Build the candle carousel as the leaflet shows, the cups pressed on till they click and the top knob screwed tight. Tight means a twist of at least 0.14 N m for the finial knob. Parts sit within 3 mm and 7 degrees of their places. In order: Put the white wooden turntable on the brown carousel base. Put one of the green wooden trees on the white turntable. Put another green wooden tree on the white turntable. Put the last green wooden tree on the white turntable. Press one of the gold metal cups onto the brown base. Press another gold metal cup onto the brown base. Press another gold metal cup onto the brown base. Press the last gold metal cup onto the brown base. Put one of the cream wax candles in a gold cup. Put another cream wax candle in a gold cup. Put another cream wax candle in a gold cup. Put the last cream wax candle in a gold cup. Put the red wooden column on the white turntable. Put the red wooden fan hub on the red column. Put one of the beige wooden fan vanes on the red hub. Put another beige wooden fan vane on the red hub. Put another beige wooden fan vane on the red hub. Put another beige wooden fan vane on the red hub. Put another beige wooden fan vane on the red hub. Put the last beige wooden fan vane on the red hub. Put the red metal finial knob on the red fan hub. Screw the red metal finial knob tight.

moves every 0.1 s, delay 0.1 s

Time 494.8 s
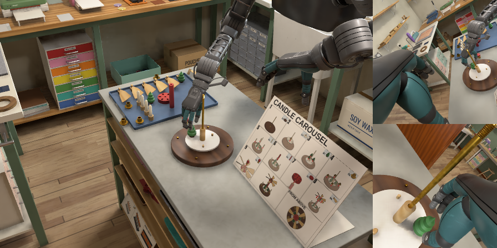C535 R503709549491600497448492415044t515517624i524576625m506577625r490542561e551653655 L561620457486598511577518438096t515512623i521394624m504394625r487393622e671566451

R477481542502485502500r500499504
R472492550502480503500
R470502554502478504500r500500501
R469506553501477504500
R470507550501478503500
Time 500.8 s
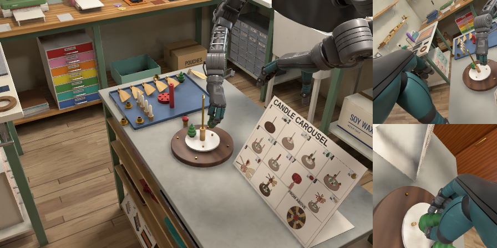C535 R524709549475596490523496403021t515528624i523563625m506565625r490543556e543646665 L561620457486598511577518438096t515512623i521394624m504394625r487393622e671566451

R500507498
R500503500499500500500
R499500500
hold
hold
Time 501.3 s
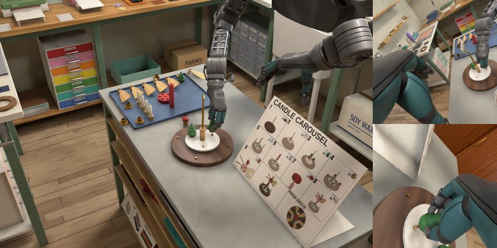C535 R524711548475596489523495403021t515528624i523563625m506565625r490543556e544648663 L561620457486598511577518438096t515512623i521394624m504394625r487393622e671566451

R499503500500500497500
R498506500501500495500
R497506500501500495500
R499504500500500496500
R500503501500500497500
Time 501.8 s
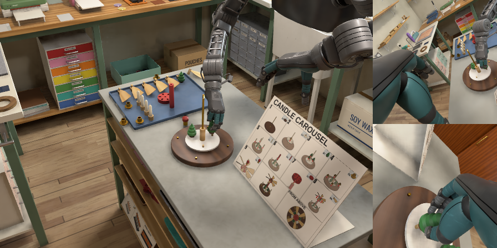C535 R524713548480598490522494403021t515528624i523563625m506565625r490543556e542647662 L560620457486598511577518439096t515512623i521394624m504394625r487393622e671566451

hold
hold
hold
R501501500
R502503500
R502505501
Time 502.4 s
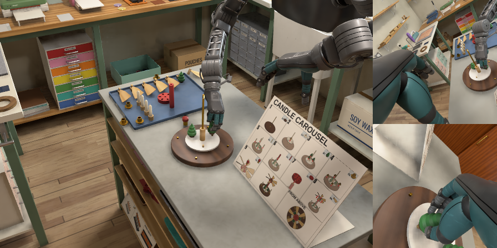C535 R524714548482598490522494403021t515528624i523563625m506565625r490543556e541647662 L560620457486598511577518439096t515512623i521394624m504394625r487393622e671566451

R501506501
R500506501
R501507500
hold
R500502500
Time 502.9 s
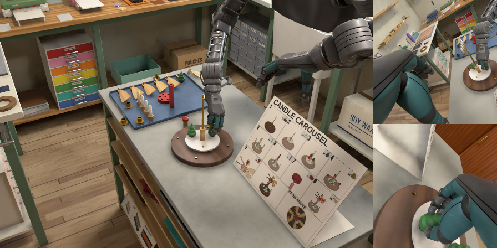C535 R524717548482598490522494403021t515528624i523563625m506565625r490543556e542648661 L560620457486598511577518438096t515512623i521394624m504394625r487393622e671566451

hold
hold
Rt500505499i500498500m500497499
R500499500t499500500i500499500m500499500
Rt500498500i500502500m500502500
R500499500t500496500i500504500m500504500
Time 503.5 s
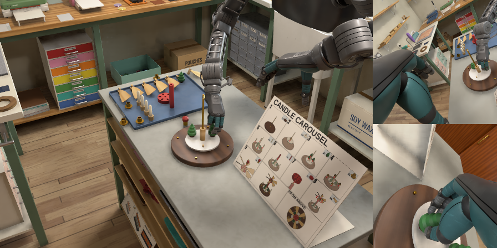C535 R524717548482598490522494403022t514527624i524564625m506565625r490543556e542648661 L560620457486598511577518438096t515512623i521394624m504394625r487393622e671566451

R500498501t501490500i500512500m500511500r500499502
R501495501i500511500m500510500r500499505
R502484502t500494500m500506500r500497506
R504472505500501500500r500498506
R504464516500505499500r500499505
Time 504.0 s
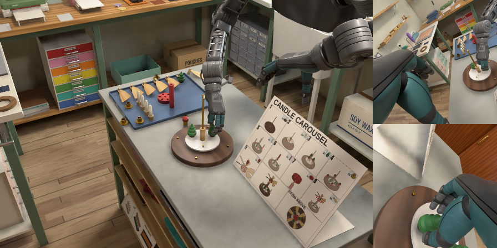C535 R525714549482598490522494403044t515517624i524576625m506576625r490541560e542647662 L561620457486598511577518438096t515512623i521394624m504394625r487393622e671566451

R503465529500510499500
R500478545500517498500
R498494557501523498500r500500501e535478547
R495504562501529497500e546478545
R493505561500532497500e553479537
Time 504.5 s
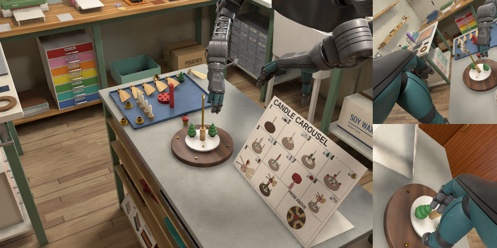C535 R525701566483598494499494400044t515517624i524576625m506576625r490540565e550639680 L560620457486598511577518439096t515512623i521394624m504394625r487393622e671566451

R490505560499533498500
R489505561500534498500
R486505561500534497500
R484506561499534497500
R483506562499534498500
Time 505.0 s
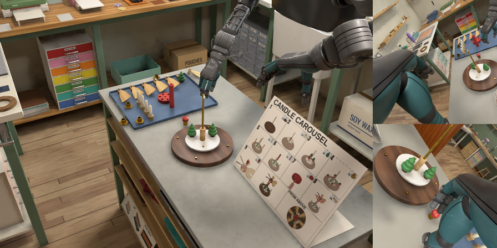C535 R521703598488599502444495417044t515517624i524576625m506576625r490540566e578628694 L561620457486598511577518439096t515512623i521394624m504394625r487393622e671566451

R483506562499535498500
R481506560498535499500
R479507559498534499500
R479507560498534499500
R478507562498534499500
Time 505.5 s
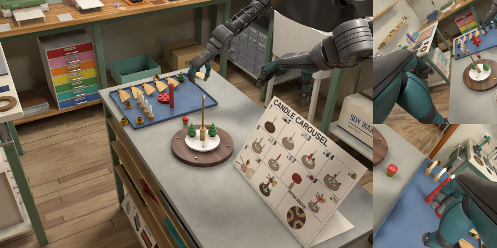C535 R512706628493600503407495463044t515517624i524576625m506576625r490540566e603625689 L561620457486598511577518439096t515512623i521394624m504394625r487393622e671566451

R477508561498534499500
R475508558498532500500
R475507554498526500500e495517486
R477508549498520500500e487512496
R480510541499513500500
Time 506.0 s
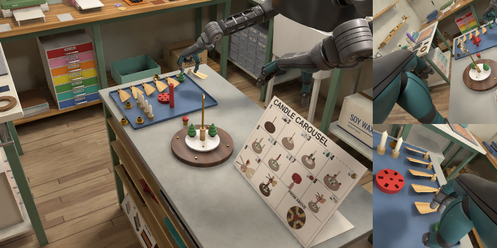C535 R500709659496600502402496517044t515517624i524576625m506576625r490540566e609633678 L561620457486598511577518439096t515512623i521394624m504394625r487393622e671566451

R485513530500507500500
R491513518
R495511509
R498508502
hold
